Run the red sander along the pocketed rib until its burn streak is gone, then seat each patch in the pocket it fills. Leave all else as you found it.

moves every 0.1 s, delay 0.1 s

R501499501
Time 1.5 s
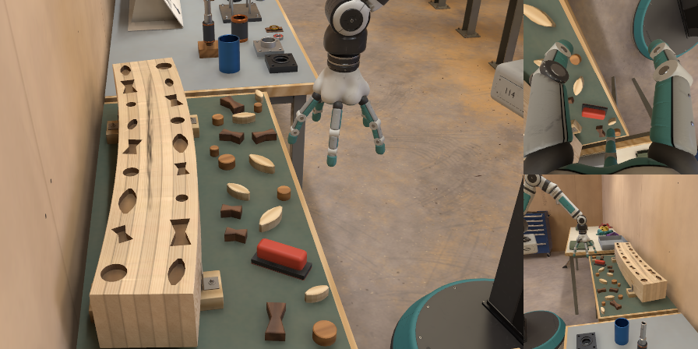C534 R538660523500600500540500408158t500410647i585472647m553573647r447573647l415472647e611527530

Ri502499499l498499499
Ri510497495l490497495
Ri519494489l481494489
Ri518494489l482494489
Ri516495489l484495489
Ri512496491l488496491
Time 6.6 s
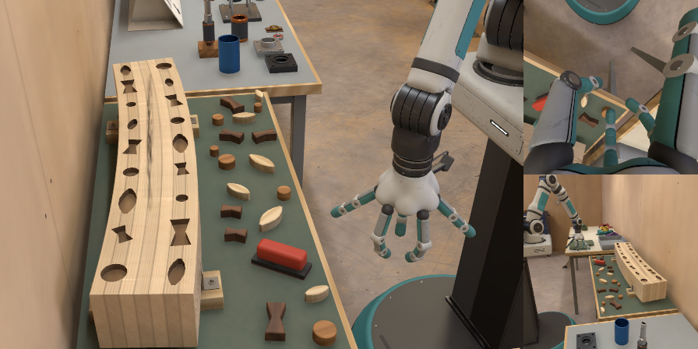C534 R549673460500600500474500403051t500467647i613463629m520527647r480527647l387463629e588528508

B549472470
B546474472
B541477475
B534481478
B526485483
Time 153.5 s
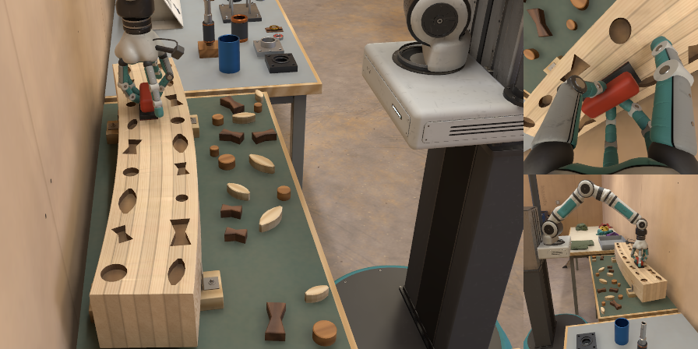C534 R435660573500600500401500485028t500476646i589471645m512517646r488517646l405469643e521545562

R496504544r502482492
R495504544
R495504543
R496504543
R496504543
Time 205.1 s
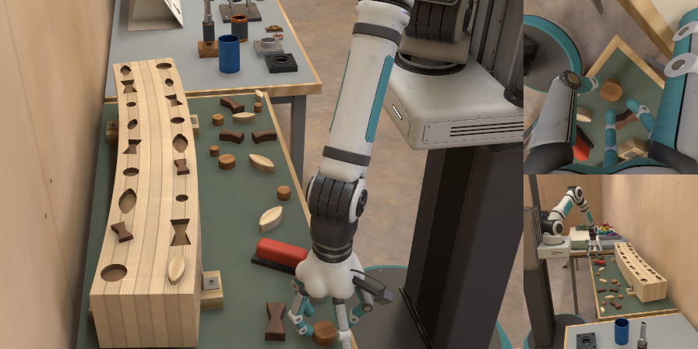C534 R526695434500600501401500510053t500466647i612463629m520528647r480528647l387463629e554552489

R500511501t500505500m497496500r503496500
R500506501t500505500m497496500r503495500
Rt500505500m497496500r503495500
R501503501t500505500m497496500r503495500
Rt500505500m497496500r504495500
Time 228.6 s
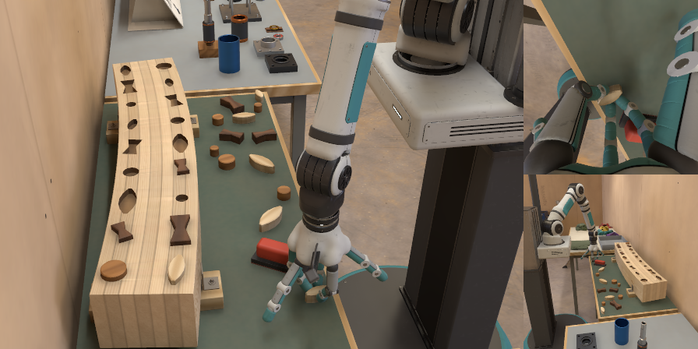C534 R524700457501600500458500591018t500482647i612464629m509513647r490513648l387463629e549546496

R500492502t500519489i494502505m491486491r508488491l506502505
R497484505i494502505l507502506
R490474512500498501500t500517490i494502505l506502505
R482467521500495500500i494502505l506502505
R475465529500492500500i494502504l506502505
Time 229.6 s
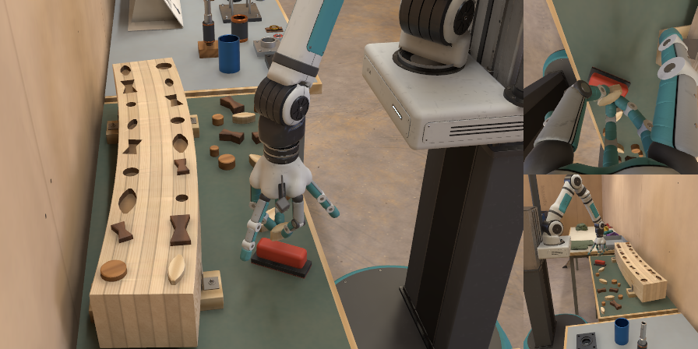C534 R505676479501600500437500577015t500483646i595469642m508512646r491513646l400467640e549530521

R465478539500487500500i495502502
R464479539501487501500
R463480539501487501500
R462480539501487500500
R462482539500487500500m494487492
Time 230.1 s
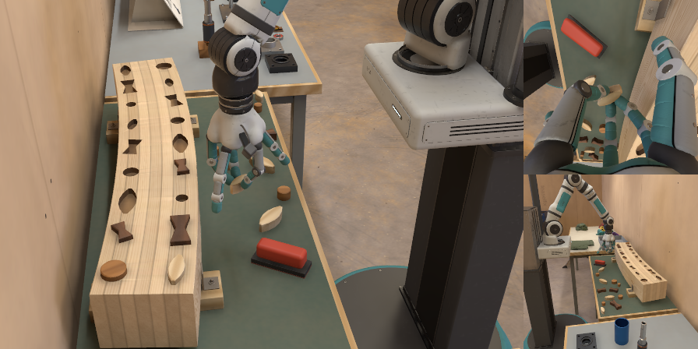C534 R485664499500600500420500560015t500483646i589471645m508512646r491513646l400468640e546528533

R462484538500487501500
R462485538501487501500
R461485538501486500500
R460487539500487500500
R460489539500487500500
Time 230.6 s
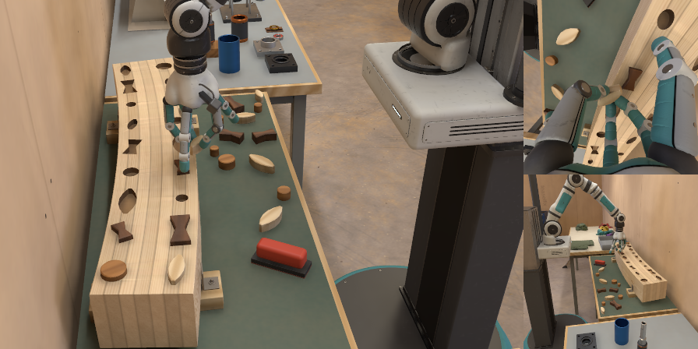C534 R464656520501600500407501538015t500483646i589471645m508512646r491513646l400468640e539530541

R460490538501487501500t500518489m495486492r505488492
R459491538501487501500
R459494538500487500500
R460499538500487500500
R463507535500490501500
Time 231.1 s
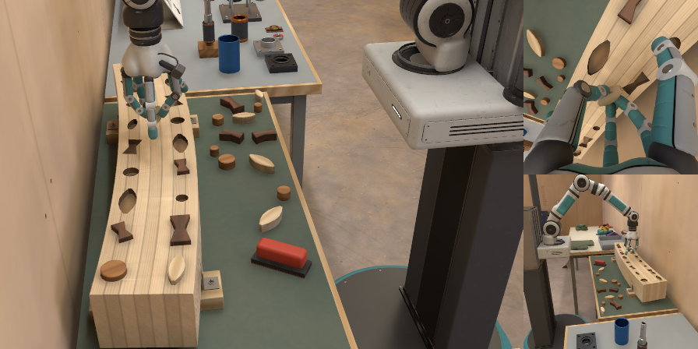C534 R441652540501600500401501514015t500483646i589471645m509512646r491513646l400468640e527539548

R469514530501493501500
R481517519
R492515508r504488493
R499508502500500501500
hold
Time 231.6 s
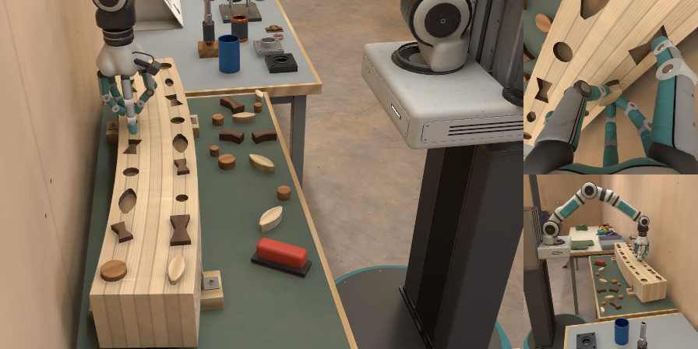C534 R429660551501600501400501506015t500483646i589471645m508512646r491512646l400468640e518547551

hold
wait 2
Rm496486492
R501500500
hold
R502499500
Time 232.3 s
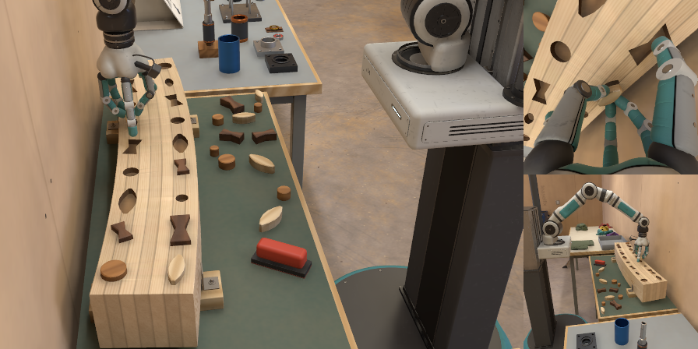C534 R429660550500600500400500506015t500483646i589471645m509512646r491512646l400468640e518547551

hold
hold
hold
R501501501500501500500m496486493r503488494
R501503501500503500500
R501504502500504500500
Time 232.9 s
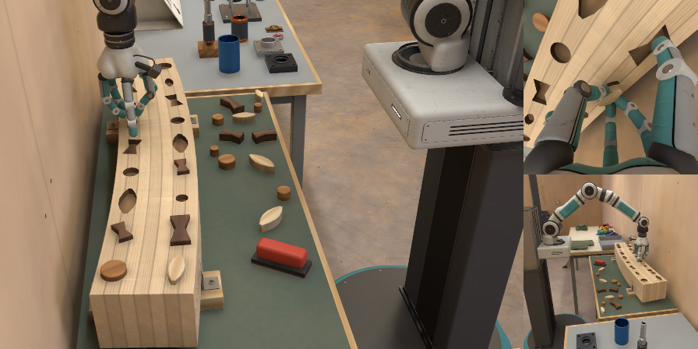C534 R430661550500600501400500507015t500483646i589471645m509512646r491512646l400468640e518547551

R501504502500503500500
R501504501
R501504500
R501504500
R501504501
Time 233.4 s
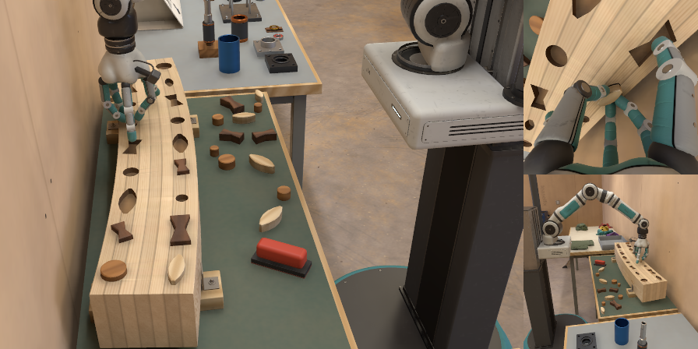C534 R430663551501600501401501510015t500483646i589471645m509512647r491512646l400468640e517548551

R501504501
R501505500
R501506500
hold
Rm497486493
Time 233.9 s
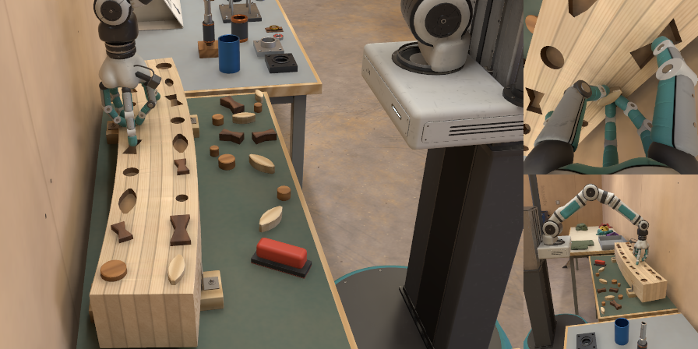C534 R430666551501600501400501510015t500483646i589471645m509512646r491512646l400468640e516549551

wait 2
Rt500511494m498492496r502493497
R501499501t500501500m500499500r500499500
Rt500499500m500501500r500501500
Rm501501500r499501500
Rt500500499
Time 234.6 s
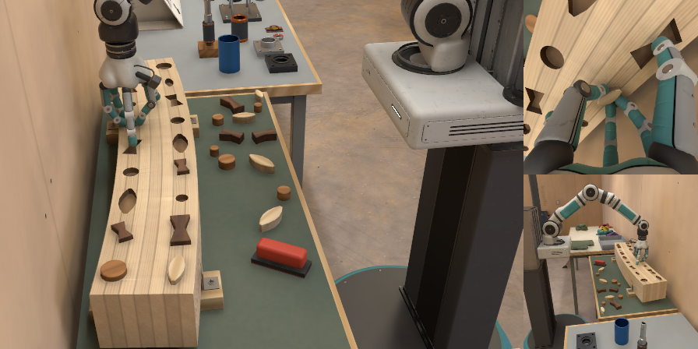C534 R430666551501600501401501510018t500481647i589471645m509513647r490514646l400468640e516549551

Rt500499500m501501500r499501500
Rt500496500i502499499m503504500r497503500l499500499
R501497500t500491500i512496493m508510500r495507500l493498495
R501488500t500486499i516495491m510513499r493509500
R504480502t500488499i514496492m508511500r493510500l492497493
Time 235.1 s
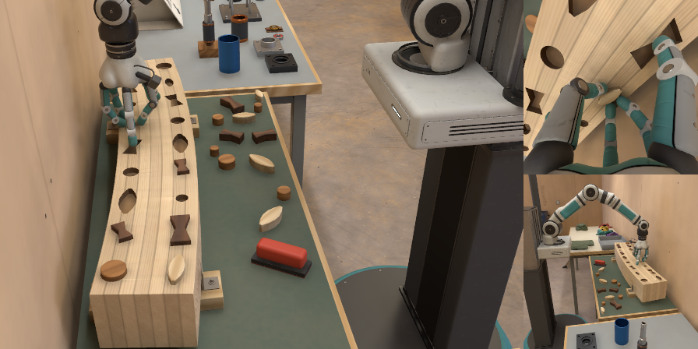C534 R430665551501600501401501510031t500475647i595469642m513518646r487518646l397467638e517548551

R516485509t500492500i512496491m506508500r494509500l493498494
R527496514i509497493l494498494
R521506511
R508510504i504499497
R501509501l498499499
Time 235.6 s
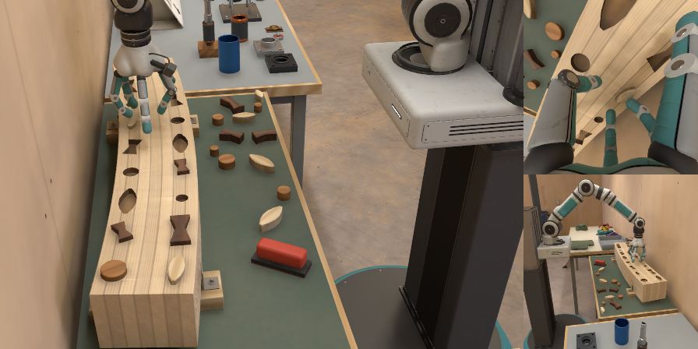C534 R438662555500600500401500510054t500465647i612464630m521528646r480528646l389464630e522543553

R500502500
R501495501m500501501
R502489502
R508482505500499500500m500501501
R517481511500496500500
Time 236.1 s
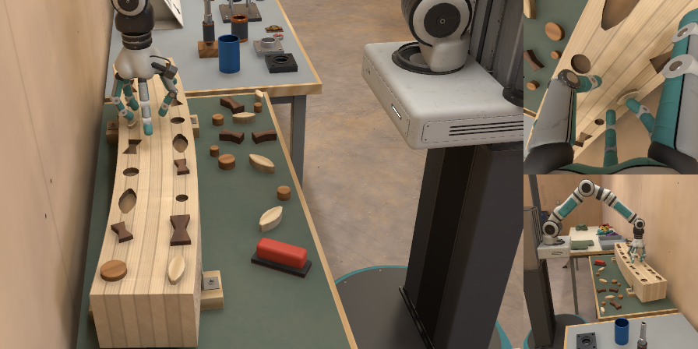C534 R438661555501600501400500510055t500464647i613464629m521528646r480528646l387463629e524541553

R530486520500488500500
R541496528500480500500
R546504531500476500500
R547510532500476500500
R544515533500476500500
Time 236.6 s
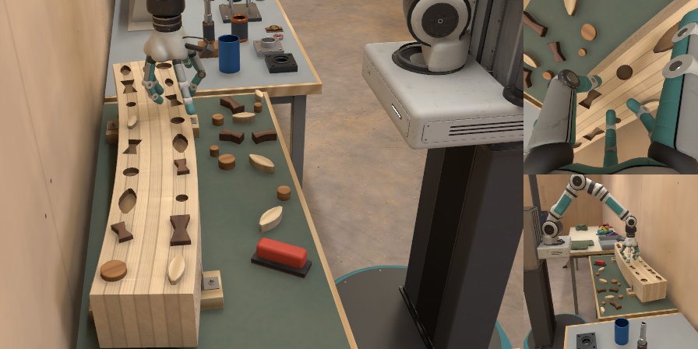C534 R457658568500600500402500479055t500464647i613464629m521529647r480528646l387463629e537531558

R540520534500476499500
R535527534500476499500
R530532534500476499500
R524538533501476500500
R518543530501476500500
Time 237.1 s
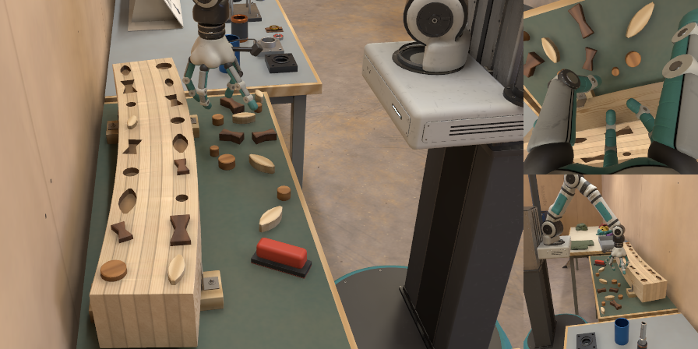C534 R475672586500600500421500439055t500464647i613464629m521529647r480528646l387463629e537532568

R513545524500478500500
R509543517500482500500
R506532509501489500500
R503520503
R502509501
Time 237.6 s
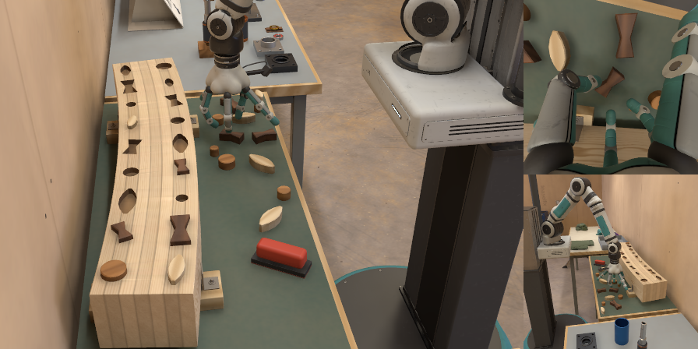C534 R480693595501600500444500417055t500464647i613464629m521529647r480528646l387463629e527543576

R501502500
hold
hold
R502507500t500502500m499498500r500499501
R503514500500501501500t500505500m497495500r502497501
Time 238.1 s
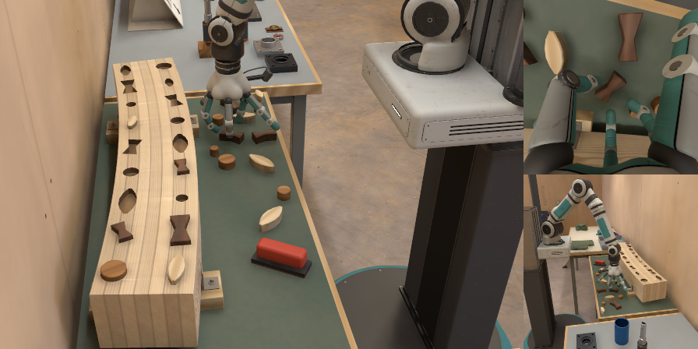C534 R481696595501600500443501418055t500465647i613464629m521529647r480528646l387463629e526544576

R502513500r502496500
R502507500t500505500m497495500r503495500
R501502500500500500500t500505500m496495500r504495500
Rt500505500m496495500
Rt500505500m496495500r504495500
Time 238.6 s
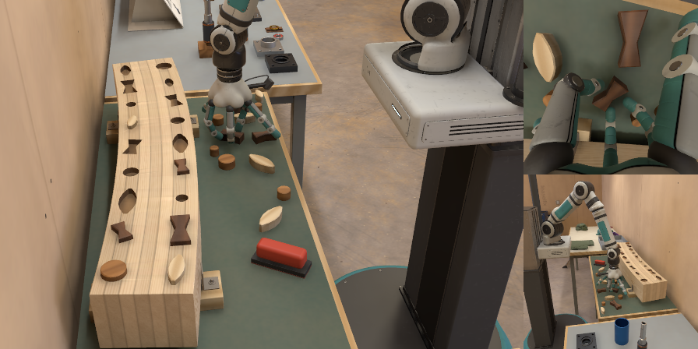C534 R481700595500600500443500418039t500473647i613464629m516522647r484522647l387463629e524546577

Rt500505500m496495500r504495500
Rt500505500m496495499r504495499
Rt500505500m496495499r504495499
Rt500505500m497495500r503495500
Rt500505500m497496500r503496500
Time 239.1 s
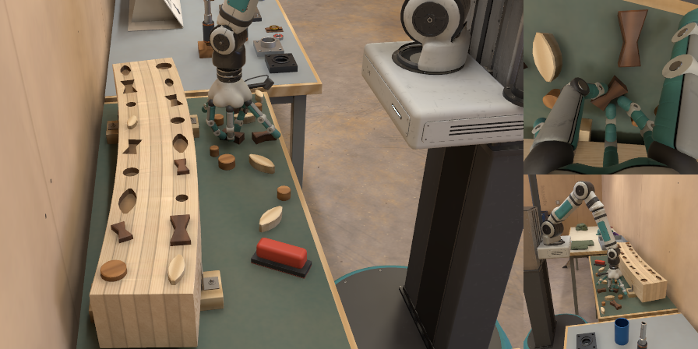C534 R481700595500600500443500418022t500480647i613464629m511515647r489516647l387463629e524546577

Rt500505500m497496500r503496500
Rt500501500m496495500r503495500
Rt500504498m498497498r502497498
Rt500511493i497500502m495492494r504492494l504502504
Rt500517490i494501505m493488491r507489492l506502505
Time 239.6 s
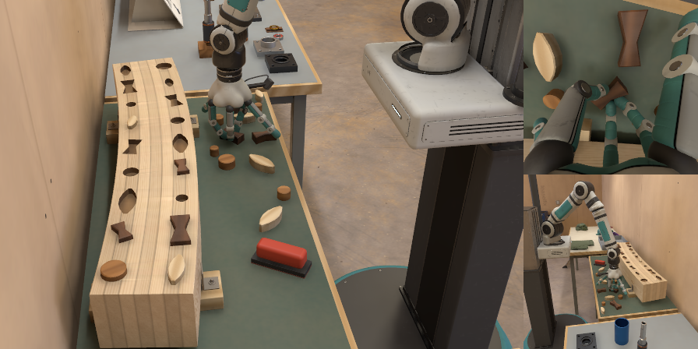C534 R481700595500600500443500418014t500483647i612464630m507512647r492512646l388463630e524546577

Rt500518489i492502507m494487491l506502505
Ri494502505m495487492l506502505
Ri496502503r505490494l506502505
R501498500i497501502l506502505
R500492500i497501502m496487493l506502504
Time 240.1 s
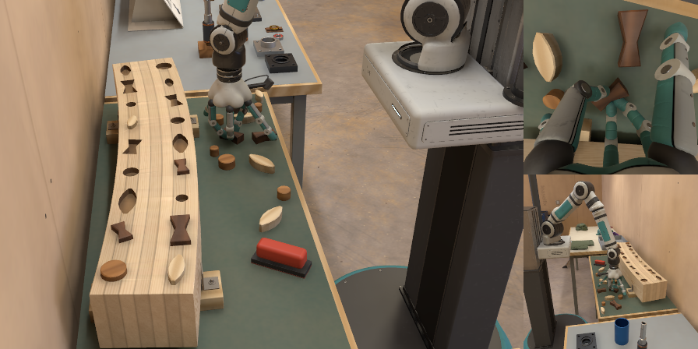C534 R481700595500600500443500418012t500484646i601467639m506511646r493511645l397467638e524546577

R499484499500502500500i496501502r504489494l506502504
R496471497500511500500
R493459495500521500500i496501503m496486492l505502503
R487451492500527500500i495502503m497486492l504501502
R482450489500530500500
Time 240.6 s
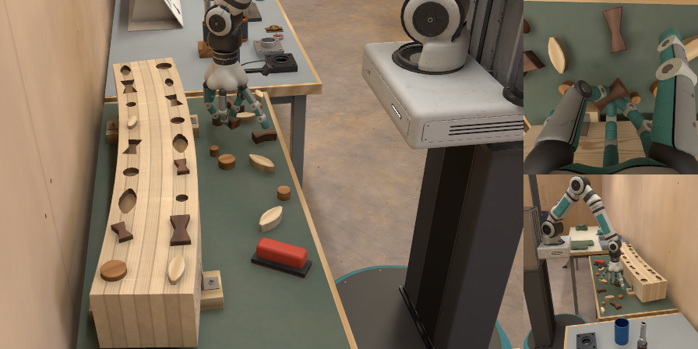C534 R477683593500600500423500436012t500484646i597468642m507511646r493511645l405469643e532537572

R477451487500531500500i500500499r503489494l503501501
R473454485500529500500i499500500l503501501
R467460483499519500500i498501501m497486492l504501502
R462467481499508500500i496501502m498486492
R460479480
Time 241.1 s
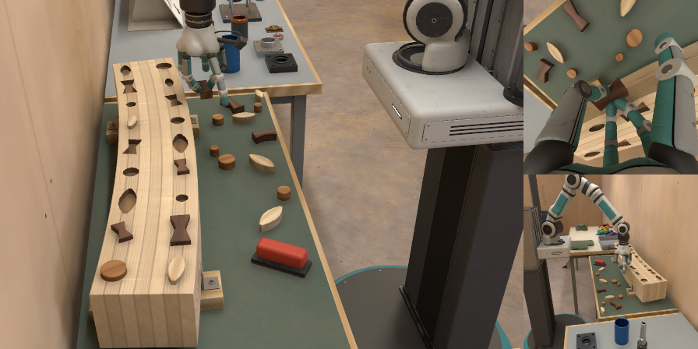C534 R461660585500600500404500472012t500484646i592470644m507511645r493511645l410470645e537532565

R461490481
R472500487i498501501m498485493r502489495
R485506493
R495505498
hold
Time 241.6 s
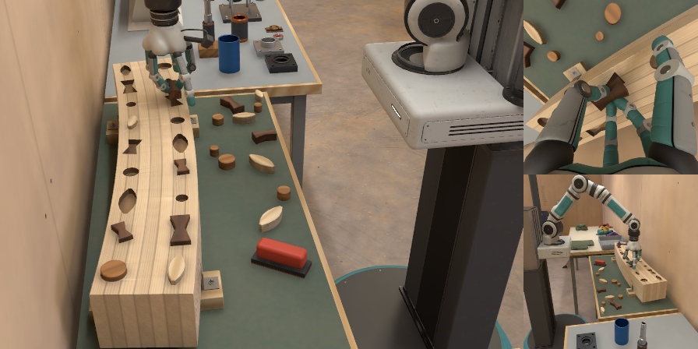C534 R448660578501600500404501472012t500484646i590471645m507511646r493511645l410471645e529537563

hold
Rm499485492r501489494
R501500500500499500500
R502501500500497500500
R503503500500494500500
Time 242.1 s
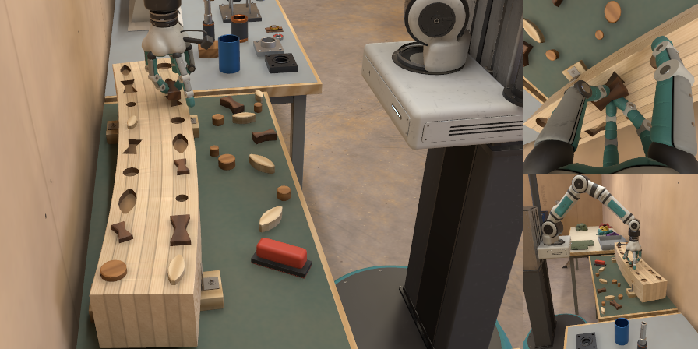C534 R448660578500600500405500470012t500484646i589471645m507511646r493511645l410471645e529537563

R503503501500493500500
R503503501500493500500m500484492r500489495
R502504501
R501504500500498500500
R501504500
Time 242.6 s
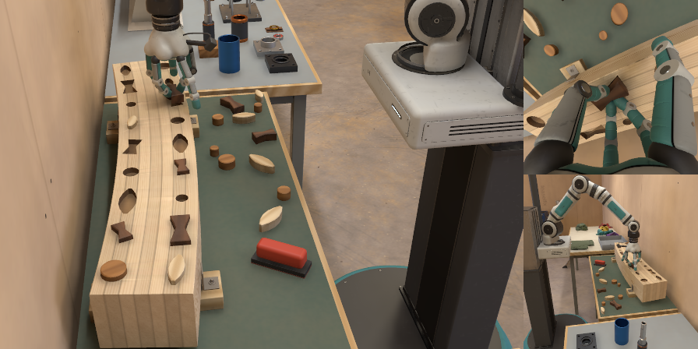C534 R449663579501600500408501461012t500484646i589471645m507510646r493511645l410471645e528538563

R501504500
R501504500r499490496
R501504500
R501505500
R502507500
